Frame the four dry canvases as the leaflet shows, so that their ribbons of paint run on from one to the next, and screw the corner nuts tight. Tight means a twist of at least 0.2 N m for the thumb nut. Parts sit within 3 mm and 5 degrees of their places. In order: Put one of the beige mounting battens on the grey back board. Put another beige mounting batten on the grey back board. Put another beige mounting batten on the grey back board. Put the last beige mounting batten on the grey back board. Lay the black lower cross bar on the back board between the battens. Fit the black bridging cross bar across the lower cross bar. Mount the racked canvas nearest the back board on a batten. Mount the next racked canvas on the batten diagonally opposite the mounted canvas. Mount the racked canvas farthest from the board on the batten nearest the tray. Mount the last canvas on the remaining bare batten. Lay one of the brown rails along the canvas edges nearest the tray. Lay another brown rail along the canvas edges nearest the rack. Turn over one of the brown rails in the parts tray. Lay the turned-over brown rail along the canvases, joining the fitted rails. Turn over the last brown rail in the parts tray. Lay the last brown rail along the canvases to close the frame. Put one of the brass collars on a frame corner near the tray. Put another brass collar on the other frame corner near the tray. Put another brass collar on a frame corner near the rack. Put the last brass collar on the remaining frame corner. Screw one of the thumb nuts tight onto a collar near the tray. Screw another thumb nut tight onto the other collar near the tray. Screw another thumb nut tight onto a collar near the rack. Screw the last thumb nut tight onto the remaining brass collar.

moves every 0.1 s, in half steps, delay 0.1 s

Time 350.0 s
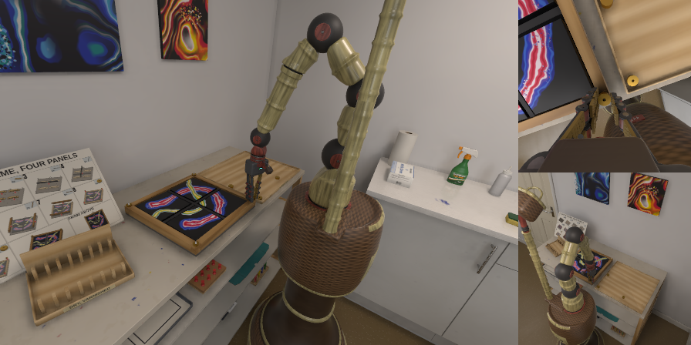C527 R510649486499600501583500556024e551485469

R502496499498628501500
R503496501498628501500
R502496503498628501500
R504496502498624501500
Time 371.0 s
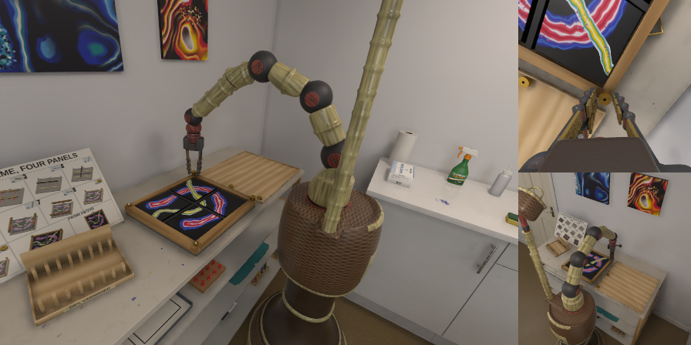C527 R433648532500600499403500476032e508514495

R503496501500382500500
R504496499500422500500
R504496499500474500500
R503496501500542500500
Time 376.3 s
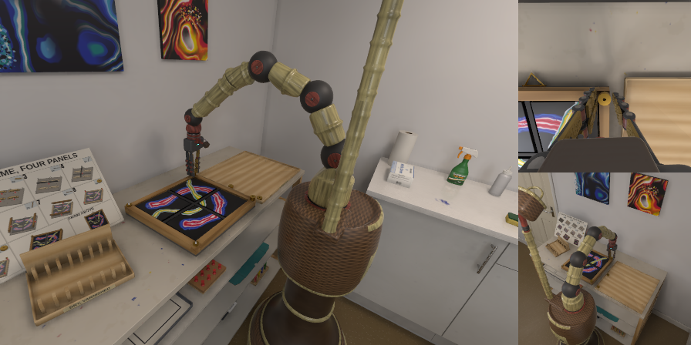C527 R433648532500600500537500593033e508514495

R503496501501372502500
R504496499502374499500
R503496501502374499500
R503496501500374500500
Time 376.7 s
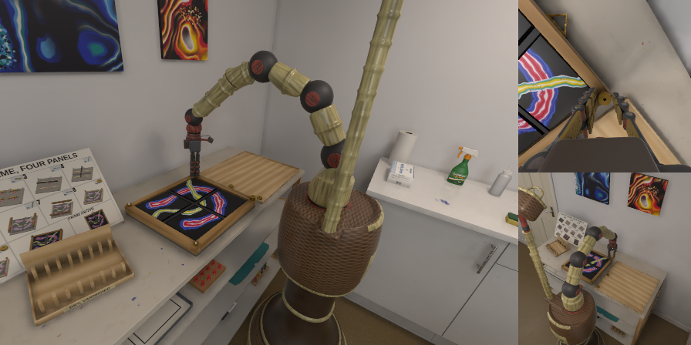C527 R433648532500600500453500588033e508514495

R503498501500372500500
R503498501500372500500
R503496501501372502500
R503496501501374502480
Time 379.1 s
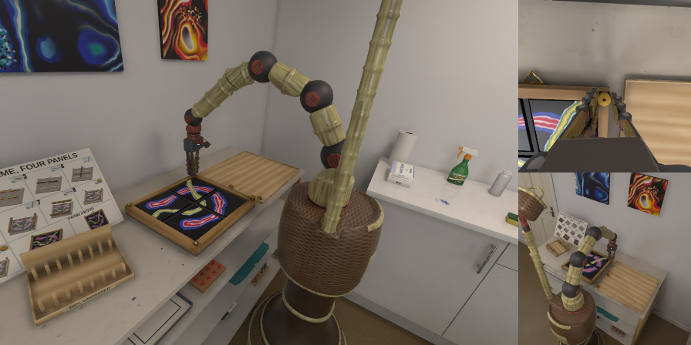C527 R433648532500600501562500578024e508514494

R504496499498626501500
R503496498498626501500
R502496499498628501500
R502496499498628501500
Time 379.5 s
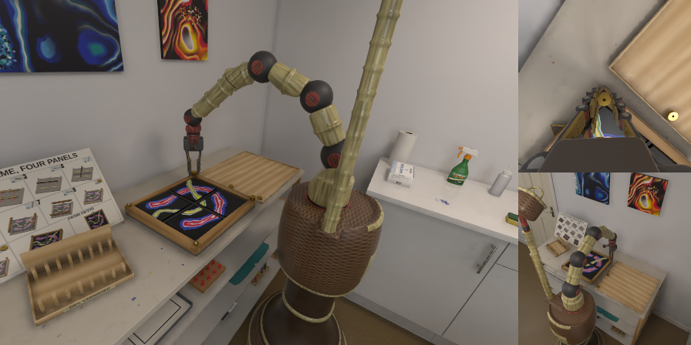C527 R433648532501600501600499503024e507515494

R503496501499628503500
R503496501499626503500
R503496501499626503500
R503496501499626503514
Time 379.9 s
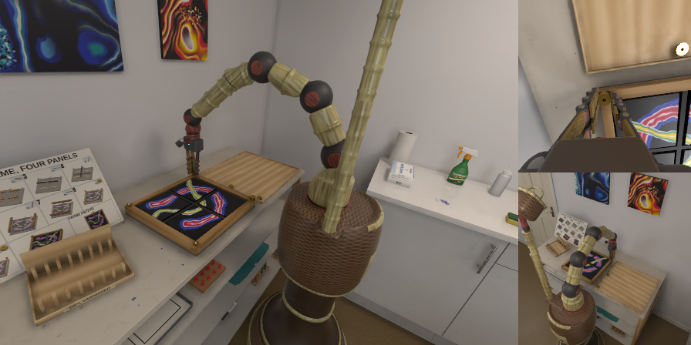C527 R433648532501600500574499432024e507515494

R503496501501628502509
R503496501500620500500
R503496501500578500500
R503496501501532502500
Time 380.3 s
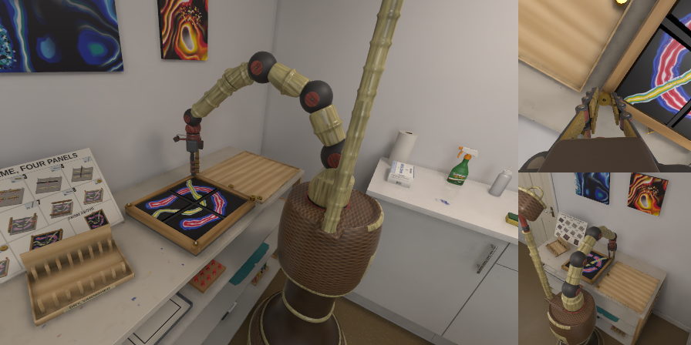C527 R433648532501600500488500401029e507515495

R503496501501506502500
hold
hold
hold
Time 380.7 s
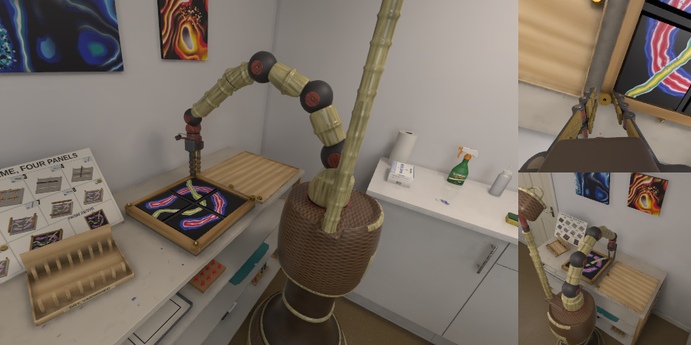C527 R433648532501600500482500402033e508515495

R503498501
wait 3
R503496501500452500500
R503496501500402500500
R503496501500374500500
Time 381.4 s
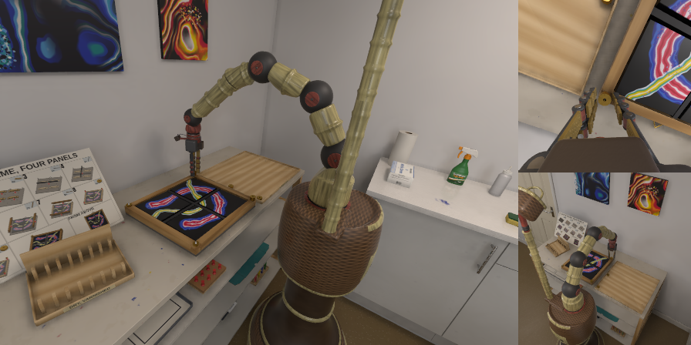C527 R433648532501600500513500401033e507515495

R503496501500374500500
R503496501500374500500
R503496501500372500500
R503496501500372500500
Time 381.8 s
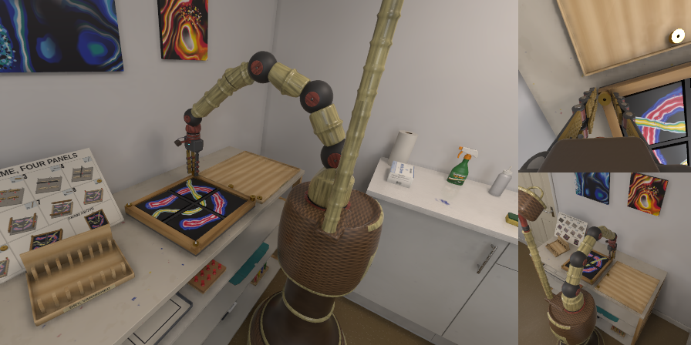C527 R433648532500600500584500446033e508515494

R503496501502374499500
R503496501502374499500
R503498501500374500500
R503498501500372500500
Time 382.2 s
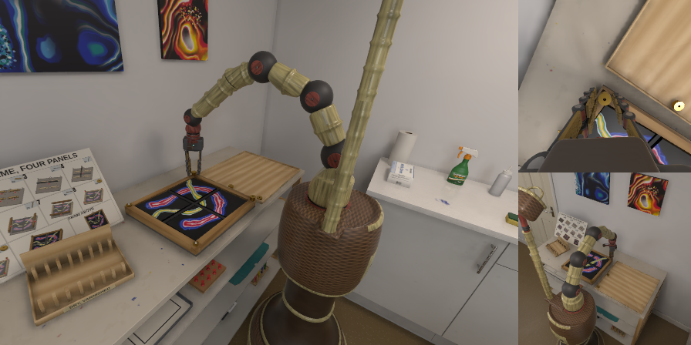C527 R432648532500600501598499520033e508515494

R504496502500374500500
R503496501500374500500
R503496501500374500500
R503496501500372500500
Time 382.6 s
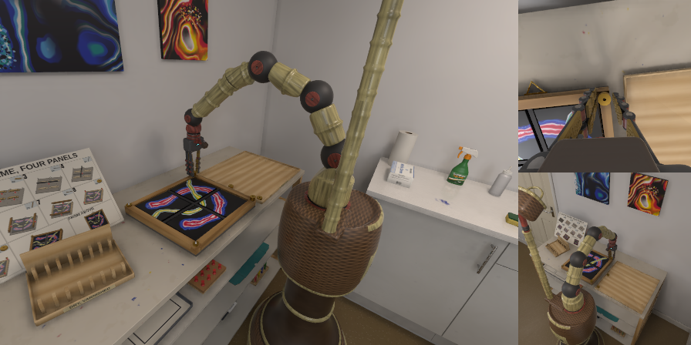C527 R433648532500600500538500593033e508515495

R503496501500372500500
R503496501501374502500
R504498499501374502500
R504496499502374499500
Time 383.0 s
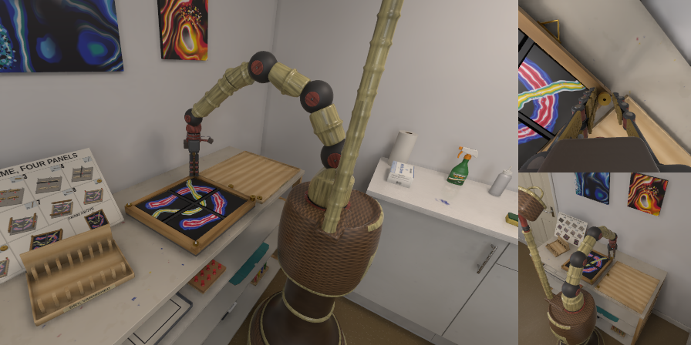C527 R433649532499600499453500588033e508514495

R503496501502372499500
R501496502500372500500
R503498501500374500500
R503496501500374500500
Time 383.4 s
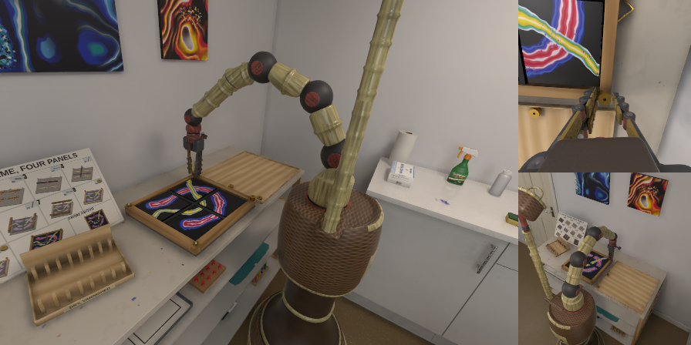C527 R433648532500600499405500530033e508515495

R504496499501374502480
R503496501501372502500
R503496501500380500500
R503496501500422500500
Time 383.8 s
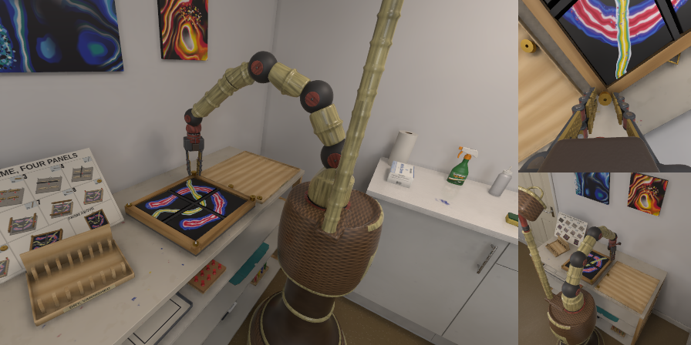C527 R433648532500600500421500439033e508515495

R503496501500476500500
R503498501500544500500
R504496502500594500500
R504496502500622500500
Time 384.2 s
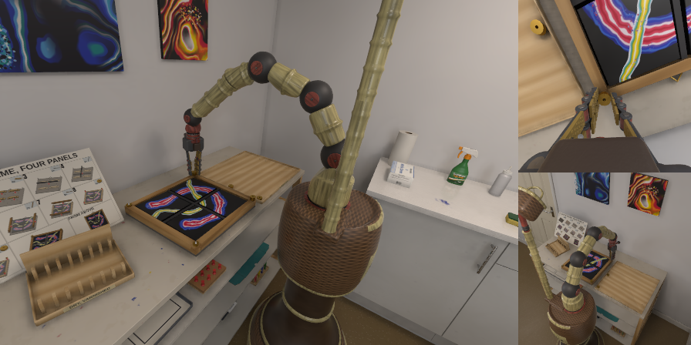C527 R432648532501600499417500444025e507515495

R504496502500628500500
R506496501498628501500
R506496501498628501500
R506496501500628500500
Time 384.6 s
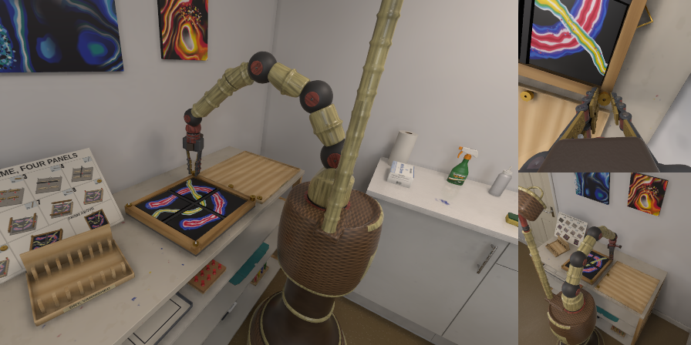C527 R432649532500600499407500537024e508515495

R506496501500628500500
R504496499500626500500
R504496499498626501500
R504496499498628501500
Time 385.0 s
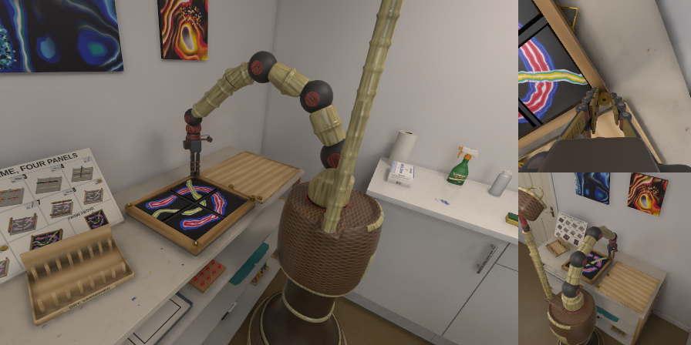C527 R432649532500600500469500595024e508515495

R504496499498628501500
R504496499500628500500
R504496499498628501500
R504496499498628501500
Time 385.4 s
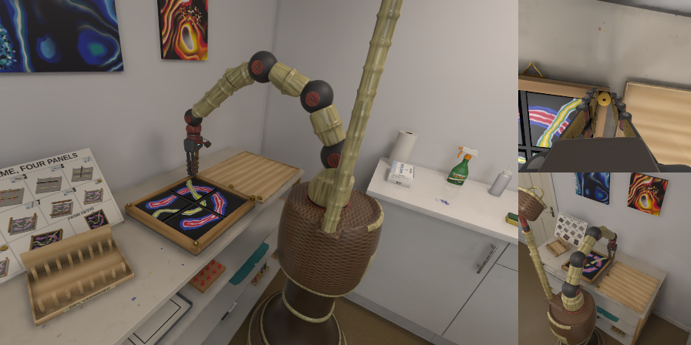C527 R433649532500600501554500584024e508514494

R504496499498626501500
R504496499498626501500
R502496499498626501500
R502496499498628501500
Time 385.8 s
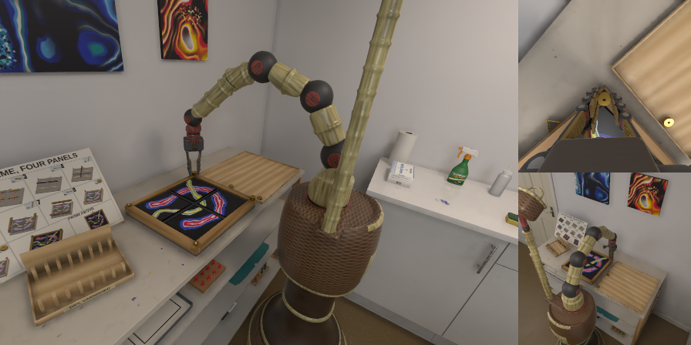C527 R433649532501600501599499513024e508515494

R503496501498628501500
R503496501499628503500
R503496501499626503500
R503496501499626503500
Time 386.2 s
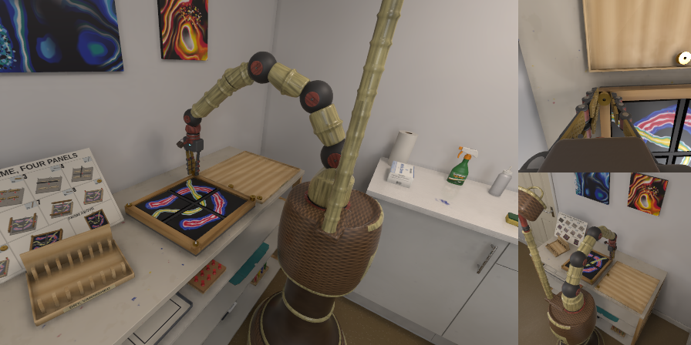C527 R433649532501600500573499432024e507515494

R503496501499626503514
R503496501501628502509
R503496501500620500500
R503496501500578500500
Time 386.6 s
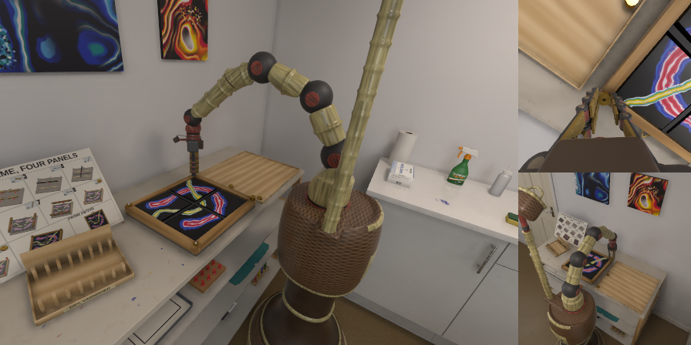C527 R433649532501600500506500400024e507515495

R504496502500532500500
R503496501501506502500
hold
hold
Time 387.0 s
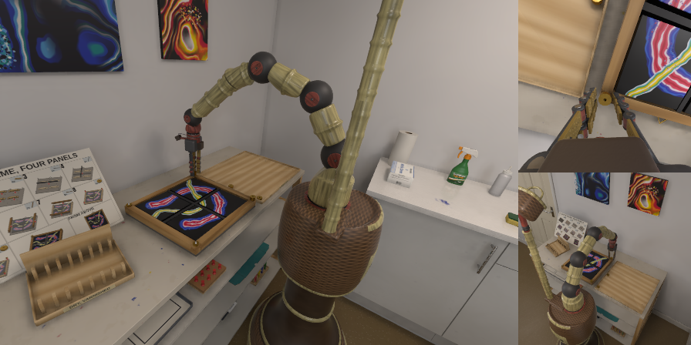C527 R433649532501600500481500402033e507515495

hold
R503498501
hold
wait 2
R503496501500452500500
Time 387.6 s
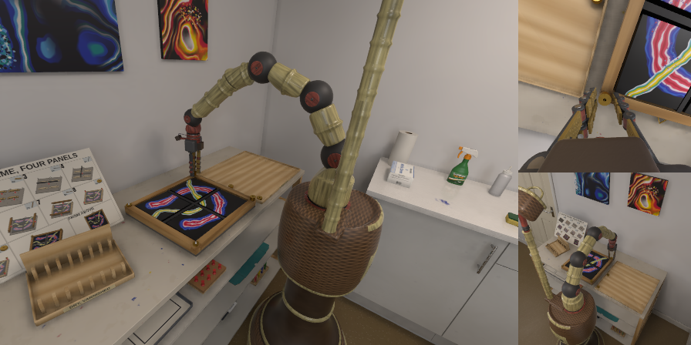C527 R433649532501600500482500402033e507515495

R503496501500402500500
R503496501500374500500
R503496501500374500500
R503496501500374500500
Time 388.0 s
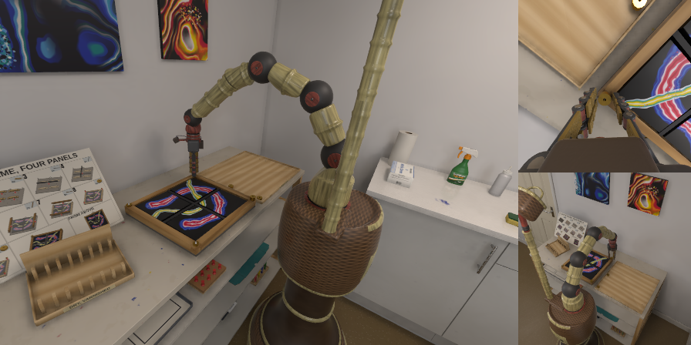C527 R433649532501600500534500406033e507515495

R503496501500372500500
R503496501500372500500
R503496501502374499500
R503496501502374499500
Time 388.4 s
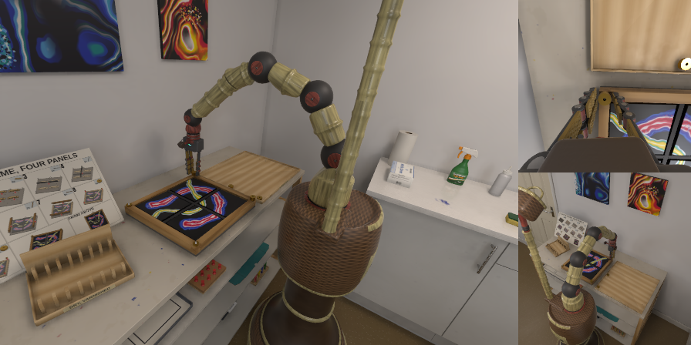C527 R432649532500600500597500476033e508515494

R504496499500374500500
R503496501500372500500
R504498502500372500500
R503498501500374500500
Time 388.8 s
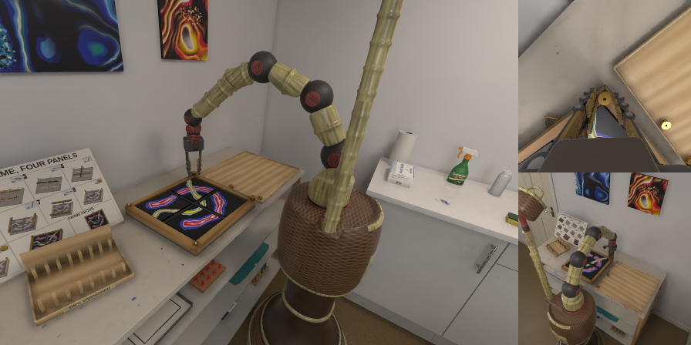C527 R433649532500600501580500560033e508515494

R503496501500374500500
R503496501500374500500
R503496501500372500500
R503496501500374500500
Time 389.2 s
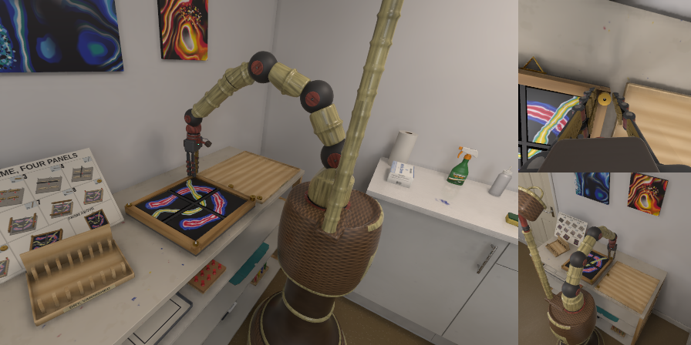C527 R433649532500600500517500599033e508515495

R503496501501374502500
R503496501501374502500
R504498499500372500500
R503496501502372499500
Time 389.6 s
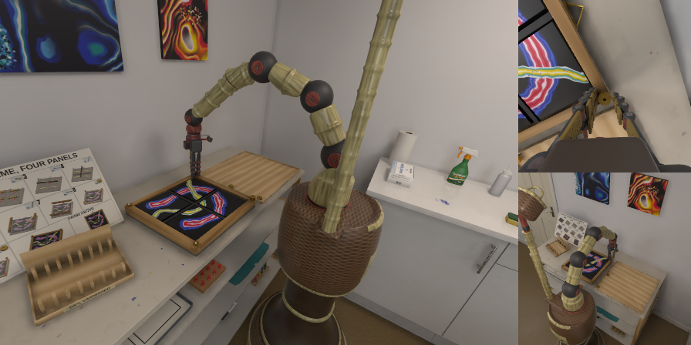C527 R433649532499600499427500569033e508515495

R503498501502372499500
R503496501501374502500
R503496501500374500467
R503496501500374500500
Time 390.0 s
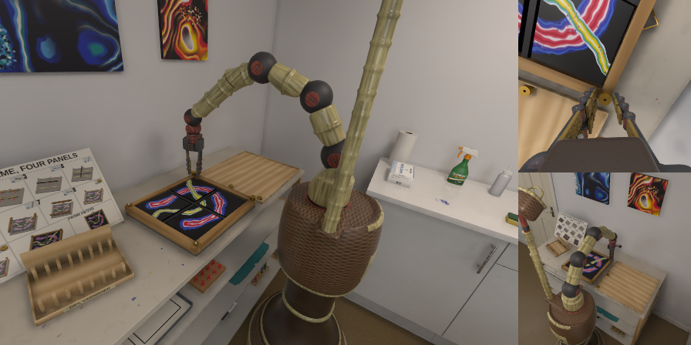C527 R433649532500600499400500498033e508515495

R503496501500380500500
R503496501500422500500
R503496501500476500500
R506496501500542500500
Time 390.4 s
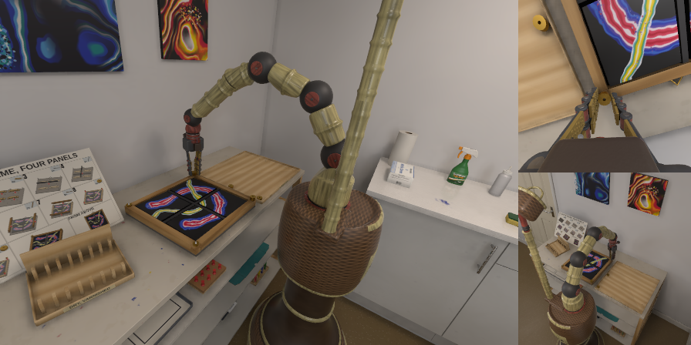C527 R432649532501600500429500430025e507515495

R506496501499592503500
R506496501498622501500
R506496501498628501500
R506496501500628500500
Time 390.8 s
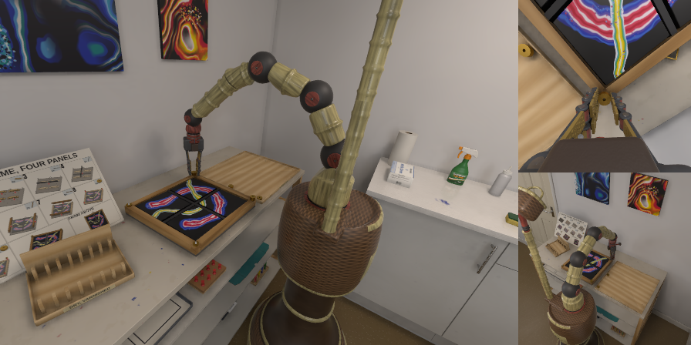C527 R432649532500600500404500472024e508515495

R504496499500628500500
R504496499498628501500
R504496499498628501500
R504496499498628501500
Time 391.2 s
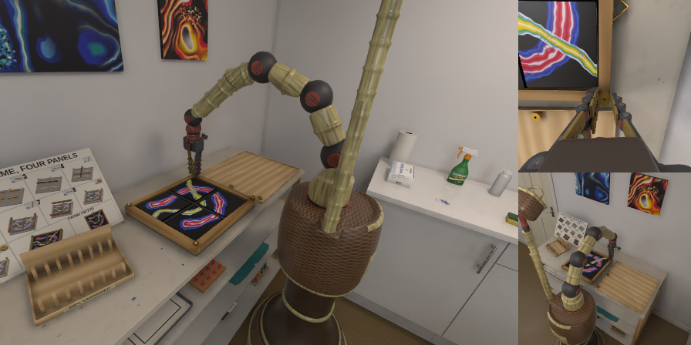C527 R432649532500600500423500564024e508515495

R504496499498628501500
R504496499498628501500
R504496499498626501500
R504496499498626501500
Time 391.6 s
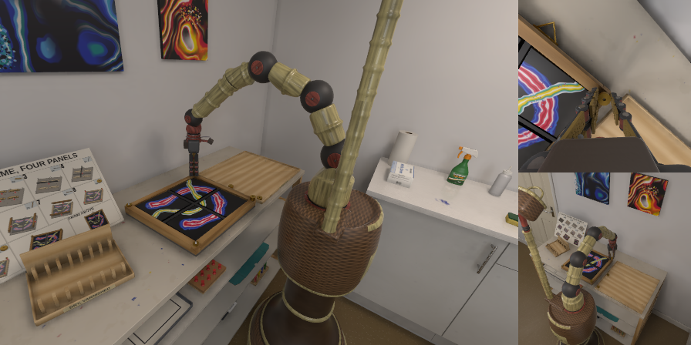C527 R433649532499600500500500600024e508515494

R503496501498626501500
R503496501498626501500
R503496501498626501500
R503496501498626501500
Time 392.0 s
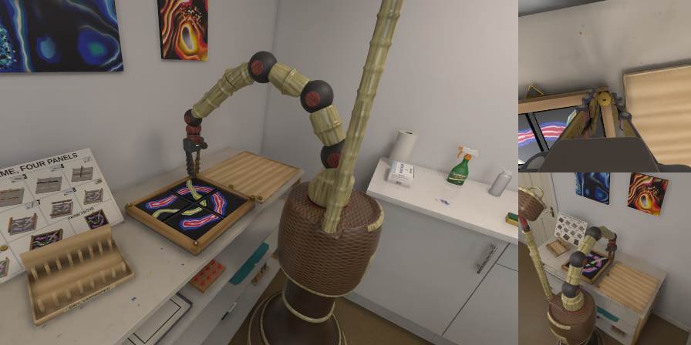C527 R433649532500600501569499573024e508515494

R503496501499626503500
R503496501499626503500
R503496501499626503500
R502496503498628501500
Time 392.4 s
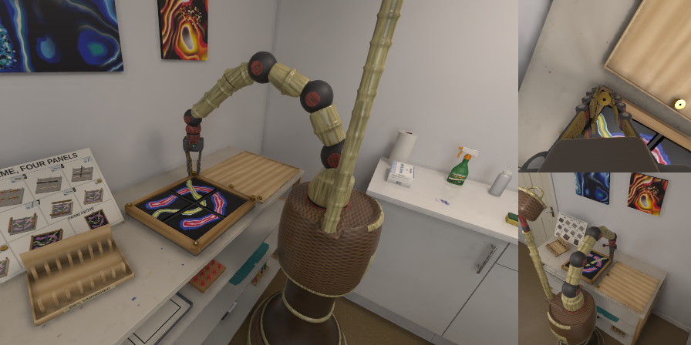C527 R433649532500600501599500485024e508515494

R505496504498624501500
R505496504500602500500
R506496501500576500500
R507496503500544500500
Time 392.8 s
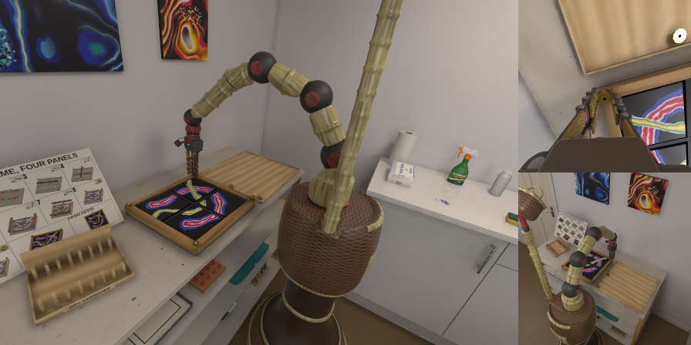C527 R432649532500600500567500425024e507515495

hold
hold
hold
R503496501502514499500
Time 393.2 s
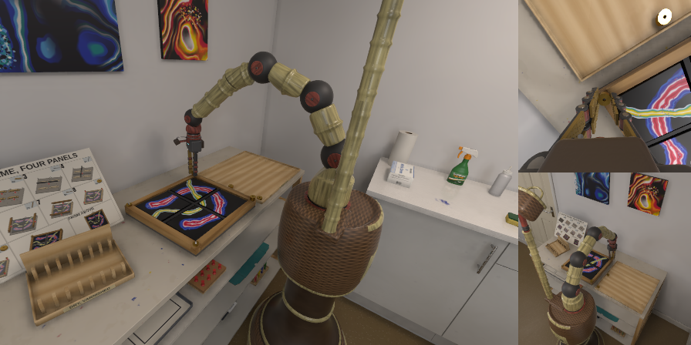C527 R433649532500600500551500414024e508515495

R503496501502528499500
R503496501500524500500
hold
hold
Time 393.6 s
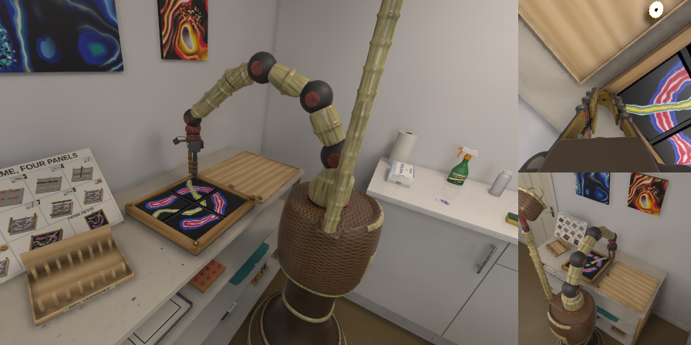C527 R433649532501600500541500409024e507515495

R504496502500516500500
R504496502500528500500
R504496502500524500500
R504496502500512500500
